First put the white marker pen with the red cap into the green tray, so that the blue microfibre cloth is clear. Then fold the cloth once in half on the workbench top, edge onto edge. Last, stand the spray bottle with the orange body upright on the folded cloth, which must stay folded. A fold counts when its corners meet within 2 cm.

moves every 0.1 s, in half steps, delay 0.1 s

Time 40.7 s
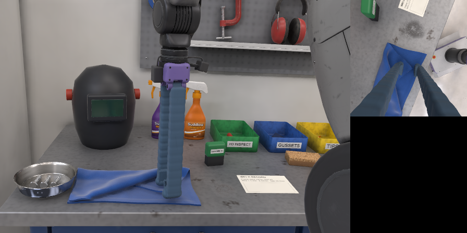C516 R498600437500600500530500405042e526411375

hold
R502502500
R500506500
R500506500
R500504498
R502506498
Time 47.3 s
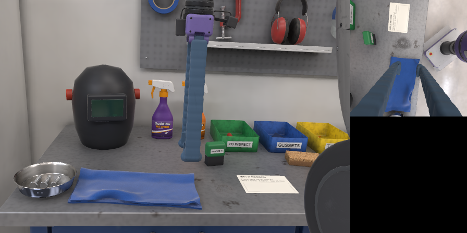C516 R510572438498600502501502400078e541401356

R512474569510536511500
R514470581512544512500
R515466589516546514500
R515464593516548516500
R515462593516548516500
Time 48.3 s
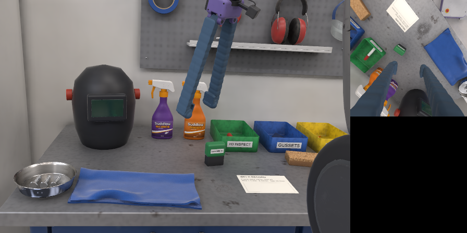C516 R517556483485594530428511432089e547402360

R516468595518550514500
R516472595518550516500
R514480595518548514500
R514496599516544512500
R509512594514538512500
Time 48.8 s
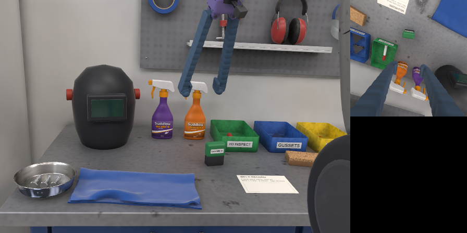C516 R521549509490587547404504473089e546404366

R507528580511524507500
R503536564
R498538545504500499500
R500536530
R502520512
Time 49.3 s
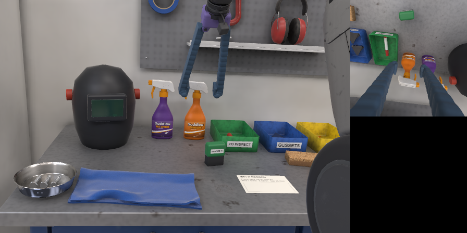C516 R522557530495585553400500491089e543412382

hold
R502496498
hold
R500502500
R499512508
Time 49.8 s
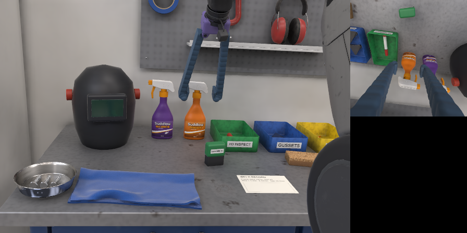C516 R522560531495584554400500491089e543413384

R499524518
R498538529
R499544533
R499552535
R499556535
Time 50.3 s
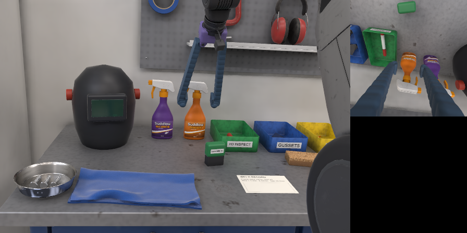C516 R522568537495584554400500491089e542418392

R497552535
R499550535
R500544530
R499538524
R501526518
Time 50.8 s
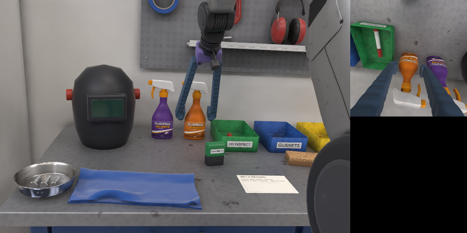C516 R521583547495584553400500491089e540429406

R500518514
R501508506
hold
hold
hold
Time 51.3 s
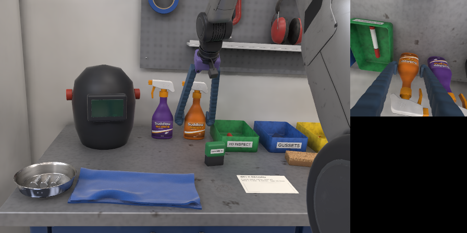C516 R520588550495584554400500491089e539432410

R500498500500500500460
R500496500500500500460
R502496500500500500460
R502496500500500500490
R502496500500500500490
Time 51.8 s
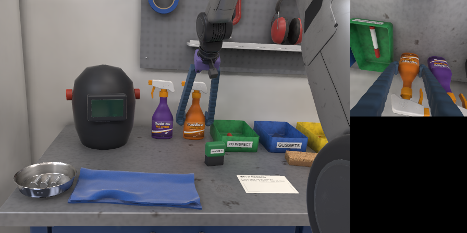C516 R520588550495584554400500491079e539432410

R502496500500500500490
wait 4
R500482498
R501466496
R503452479
R505446461
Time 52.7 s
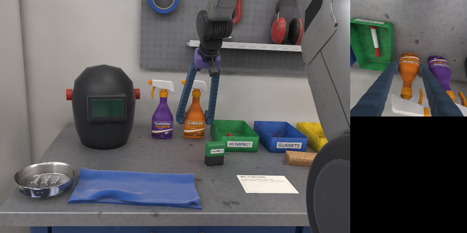C516 R520586550495584554400500491079e539431408

R505458435
R506472414
R501482407500502500500
R492484404498506500500
R485486411496506499500
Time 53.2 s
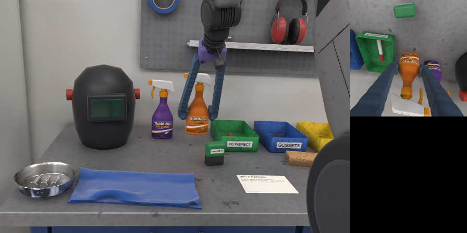C516 R521577532495583556400499491079e541419393

R481490422494506499500
R477494426496508499500
R472494429498508498500
R467494426498506500500
R462494421498506500500
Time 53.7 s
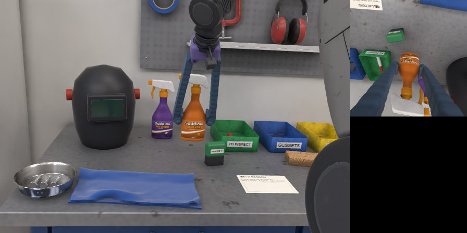C516 R516576511499583555400500498079e537411379

R460498415498508500500
R455500409498510500500
R455498409498508500500
R455500409498508500500
R455500409496508503500
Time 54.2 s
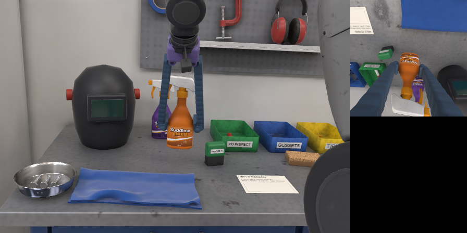C516 R504575488503583556400501505079e531406365

R455498409496508503500
R457498409496508501500
R455498409496508501500
R453498412496508503500
R458500415496506503500
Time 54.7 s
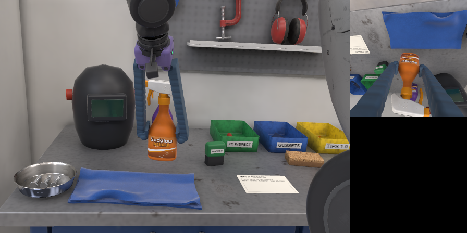C516 R491575464508583556401500514079e524403352

R460504419496504501500
R467518436496504501500
R478532457
R491538477
R499530490
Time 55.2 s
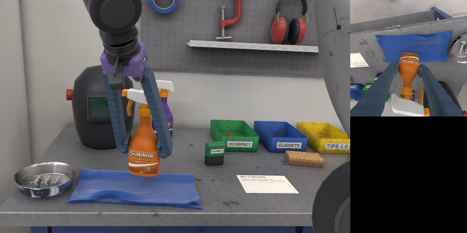C516 R481579445510583555402500518079e517403346

R501516494
hold
R502496498
hold
hold
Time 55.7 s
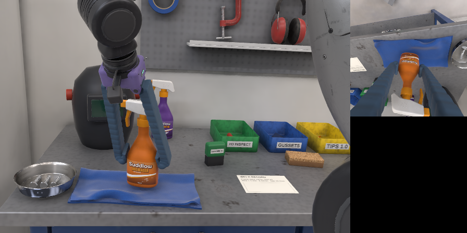C516 R481584444510584554402500518079e514404349

R500496500
R502500500
R502504498
R502504498
R502504498
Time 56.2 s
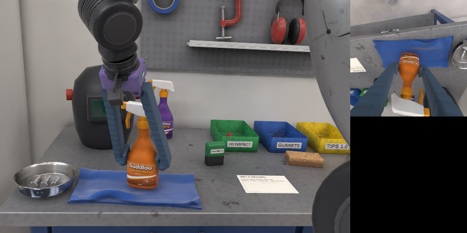C516 R481585444510584554402500518079e513405350

R502504500
R502504500
R502506498
R500494498
hold
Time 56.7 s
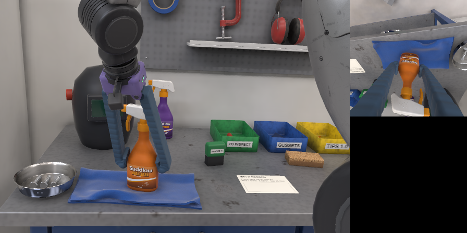C516 R481587444510583554402500518079e512406351

R502496500
hold
hold
hold
R500498500500500500529
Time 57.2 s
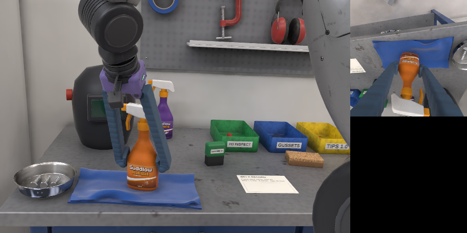C516 R481587444510584554402500518079e512405351

hold
hold
hold
R502498498
hold
hold
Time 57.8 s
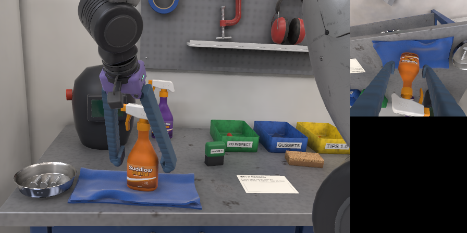C516 R481587444510584554402500518108e512405351

hold
R499482490
R497464478
R495448468
R492438461
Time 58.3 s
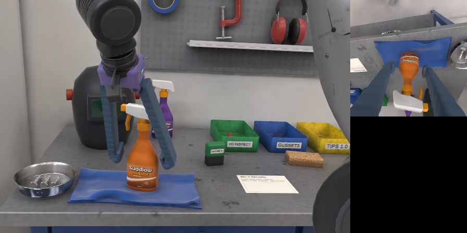C516 R481582441510583554402500518108e515404347

R492428455
R491418449
R493422452
R492432459
R493446467
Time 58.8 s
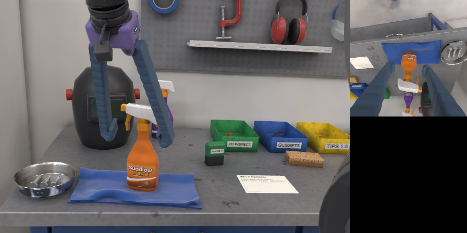C516 R479562429509583555402499518108e529397331

R496458474
R498476486
hold
hold
hold
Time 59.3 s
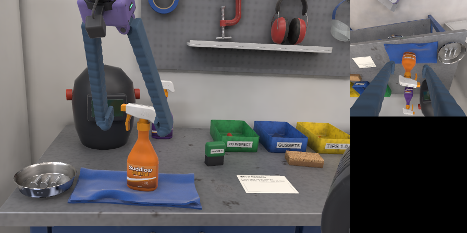C516 R477555424509584554402500518108e536395325

hold
hold
hold
hold
hold
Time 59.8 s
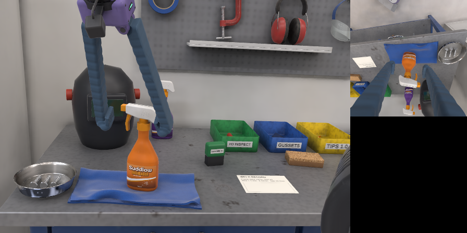C516 R478555424510584554402500518108e536395325

hold
hold
hold
hold
hold
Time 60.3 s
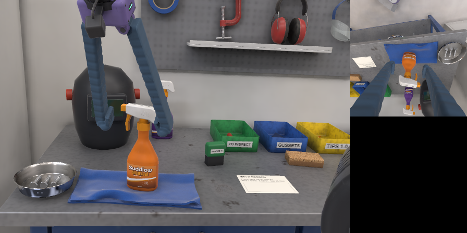C516 R478555424510584554402500518108e536395325

done
